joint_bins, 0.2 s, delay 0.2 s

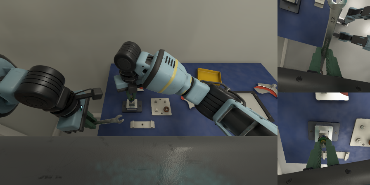R joints 72 3 -64 89 57 -110 56, 422 33 100, -1 0 -100, 29 -96 0, 12. L joints 104 55 -99 143 83 -73 2, 278 160 143, 1 -21 -98, -100 -7 0, 12. Torso joints 497. Base. Head 0 54. Camera 114 0 552, 59 0 -81, 0 -100 0

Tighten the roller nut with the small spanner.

127 127 129 127 126 127 136 0 128 128 128 128 128 128 128 0 128 128 128 128 128 128
